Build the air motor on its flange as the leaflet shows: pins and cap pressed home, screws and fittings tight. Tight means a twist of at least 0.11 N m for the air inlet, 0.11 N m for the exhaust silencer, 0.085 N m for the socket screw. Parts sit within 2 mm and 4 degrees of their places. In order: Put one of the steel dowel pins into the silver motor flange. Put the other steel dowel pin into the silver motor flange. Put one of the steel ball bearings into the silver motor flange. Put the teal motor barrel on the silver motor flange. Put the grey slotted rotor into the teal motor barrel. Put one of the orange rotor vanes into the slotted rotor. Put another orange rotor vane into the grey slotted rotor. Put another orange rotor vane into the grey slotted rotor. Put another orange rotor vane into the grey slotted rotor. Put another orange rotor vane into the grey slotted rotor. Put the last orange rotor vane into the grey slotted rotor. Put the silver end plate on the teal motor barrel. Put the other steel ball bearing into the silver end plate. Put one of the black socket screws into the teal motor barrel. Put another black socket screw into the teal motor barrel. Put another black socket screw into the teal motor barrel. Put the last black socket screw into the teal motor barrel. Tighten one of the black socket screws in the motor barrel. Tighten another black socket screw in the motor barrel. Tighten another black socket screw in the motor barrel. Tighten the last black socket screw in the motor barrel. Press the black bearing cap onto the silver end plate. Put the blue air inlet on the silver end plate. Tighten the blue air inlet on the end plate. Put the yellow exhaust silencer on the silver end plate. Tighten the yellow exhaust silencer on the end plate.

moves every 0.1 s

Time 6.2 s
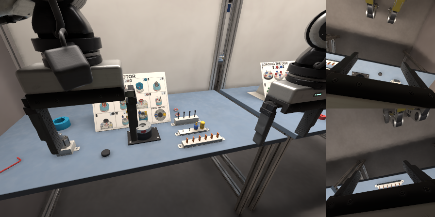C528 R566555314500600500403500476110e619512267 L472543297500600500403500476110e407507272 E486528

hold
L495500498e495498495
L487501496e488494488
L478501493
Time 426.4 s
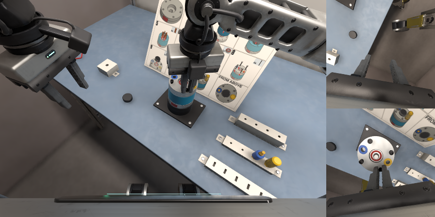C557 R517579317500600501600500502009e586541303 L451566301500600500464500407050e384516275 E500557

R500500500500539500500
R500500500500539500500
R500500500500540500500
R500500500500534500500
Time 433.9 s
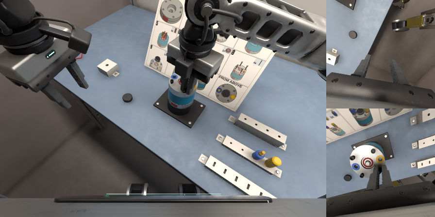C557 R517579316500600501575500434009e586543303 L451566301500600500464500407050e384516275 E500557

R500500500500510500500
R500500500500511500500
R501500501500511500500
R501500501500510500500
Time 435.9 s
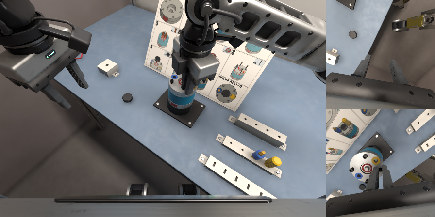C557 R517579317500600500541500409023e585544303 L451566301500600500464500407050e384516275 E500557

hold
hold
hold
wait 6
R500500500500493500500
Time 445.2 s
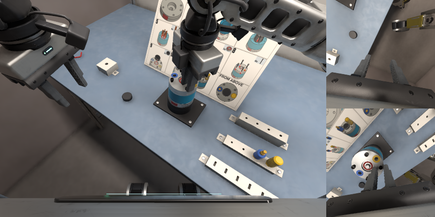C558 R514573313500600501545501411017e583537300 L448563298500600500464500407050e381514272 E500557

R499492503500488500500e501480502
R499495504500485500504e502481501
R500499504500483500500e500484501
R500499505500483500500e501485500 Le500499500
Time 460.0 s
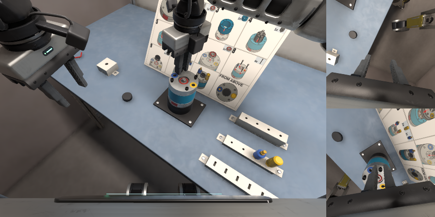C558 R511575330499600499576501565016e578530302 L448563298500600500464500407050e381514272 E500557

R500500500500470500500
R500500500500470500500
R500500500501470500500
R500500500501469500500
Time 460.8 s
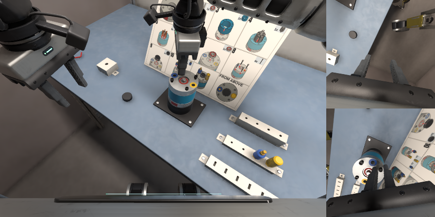C558 R511575330500600500494500600016e578529302 L448563298500600500464500407050e381514272 E500557

R500500500500489500500
hold
hold
hold
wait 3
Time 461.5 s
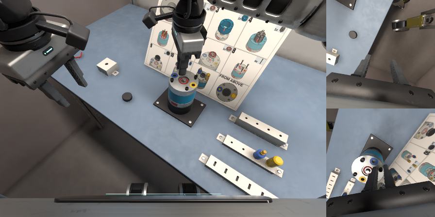C558 R511575330500600500484500599016e578529302 L448563298500600500464500407050e381514272 E500557

R500500500500500500496
hold
R500500500500500500497
hold
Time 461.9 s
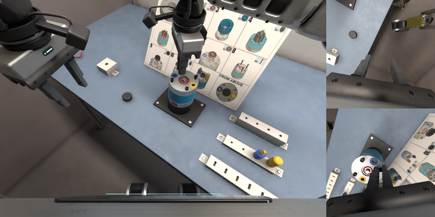C558 R511575330500600500484500599010e578529302 L448563298500600500464500407050e381514272 E500557

R500500500500500500497
hold
hold
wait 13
R500500500500509500500
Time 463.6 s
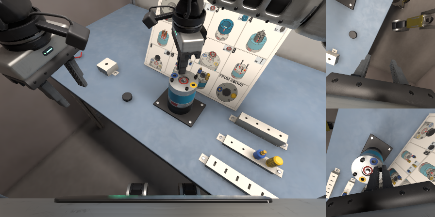C558 R511575330500600500486500599009e578529302 L448563298500600500464500407050e381514272 E500557

R500500500500525500500
R500500500500535500500
R500500500499539500500
R500500500499539500500
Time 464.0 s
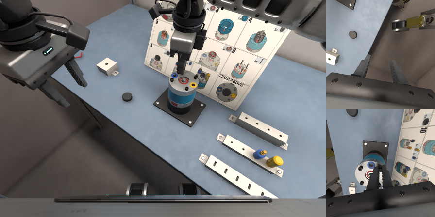C558 R511575330500600499537501593009e578529302 L448563298500600500464500407050e381514272 E500557

R500500500500539500500
R500500500500539500500
R500500500500540500500
R500500500500540500500
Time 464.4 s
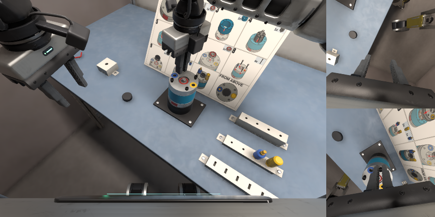C558 R511575330499600500583501555009e578530302 L448563298500600500464500407050e381514272 E500557

R500500500500539500500
R500500500500539500500
R500500500500539500500
R500500500500539500500
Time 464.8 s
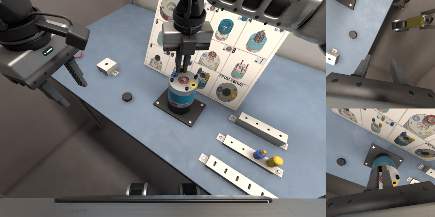C558 R511575330499600500600501499009e578531302 L448563298500600500464500407050e381514272 E500557

R500500500500539500500
R500500500500539500500
R500500500500539500500
R500500500500540500500
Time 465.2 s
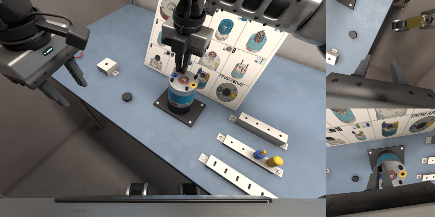C558 R511575330500600501582501443009e578531302 L448563298500600500464500407050e381514272 E500557

R500500500500540500500
R500500500500539500500
R500500500500539500500
R500500500500539500500
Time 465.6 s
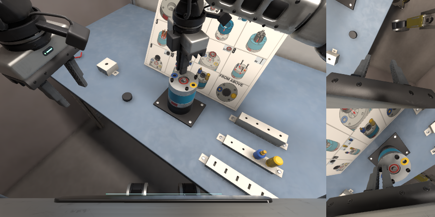C558 R512575330500600501536501407009e577532302 L448563298500600500464500407050e381514272 E500557

R500500500500530500500
R500500500500515500500
hold
hold
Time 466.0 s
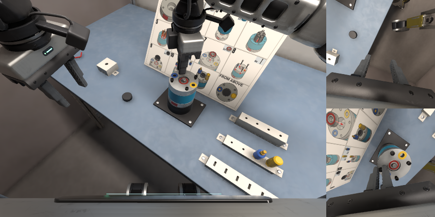C558 R512575330500600501516501401009e577533302 L448563298500600500464500407050e381514272 E500557

R500500500500500500507
hold
hold
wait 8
R500500500500493500500
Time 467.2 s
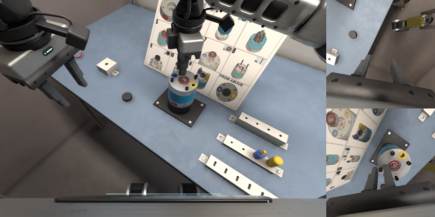C558 R512575330500600501516501401016e577532302 L448563298500600500464500407050e381514272 E500557

R500500500500481500500
R500500500500472500500
R500500500500470500500
R500500500500470500500
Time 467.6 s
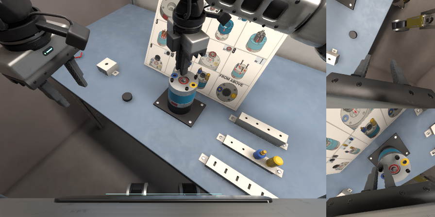C558 R512575330500600501550501413016e577532302 L448563298500600500464500407050e381514272 E500557

R500500500500469500500
R500500500500469500500
R500500500500470500500
R500500500500470500500
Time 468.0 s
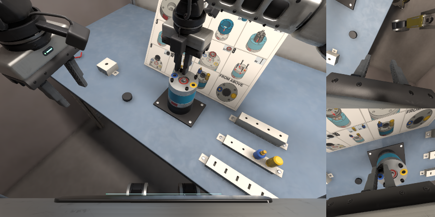C558 R512575330500600500584501445016e578532302 L448563298500600500464500407050e381514272 E500557

R500499500500470500500
R500499500500470500500
R500500500500469500500
R500501500500469500500
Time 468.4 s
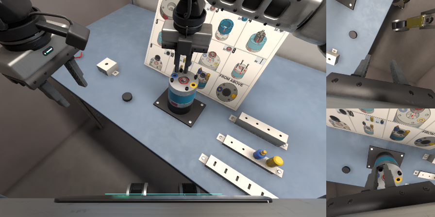C558 R511575330499600500599501489016e578531302 L448563298500600500464500407050e381514272 E500557

R500500501500470500500
R500500501500470500500
R499500500500469500500
R499500499500469500500
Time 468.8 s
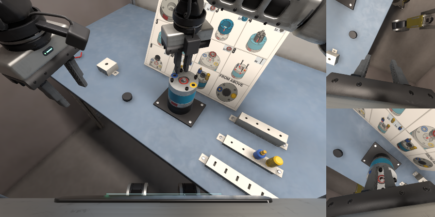C558 R511575330500600500594500534016e577530302 L448563298500600500464500407050e381514272 E500557

R500500499500470501500
R500500500500470501500
R500500500500470500500
R500500500500470500500
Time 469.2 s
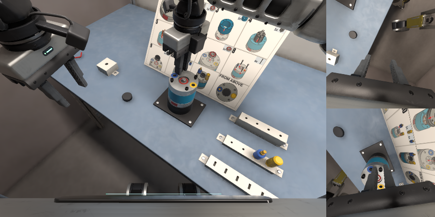C557 R515576334499600500570501572016e581531306 L451564303500600500463500407050e384514278 E500557

R500500500500469500500
R500500500500469500500
R500500500500470500500
R500500500501470500500
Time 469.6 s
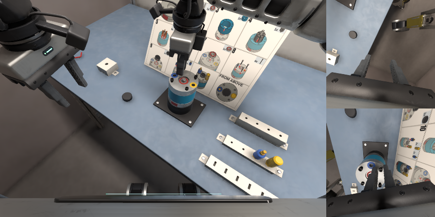C558 R511575330499600499529501596016e578530302 L448563298500600500464500407050e381514272 E500557

R500500500501470500500
R500500500500470500500
R500500500499476500500
R500500500500488500500
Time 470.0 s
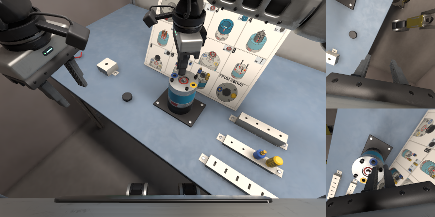C558 R511575330499600499486501599016e578530302 L448563298500600500464500407050e381514272 E500557

hold
hold
hold
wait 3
R500500500500500500496
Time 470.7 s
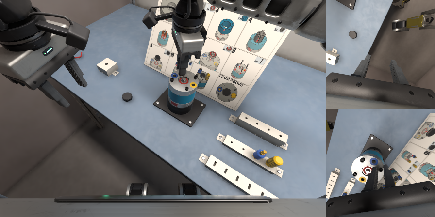C558 R511575330500600500484500599016e578529302 L448563298500600500464500407050e381514272 E500557

hold
R500500500500500500497
hold
R500500500500500500497
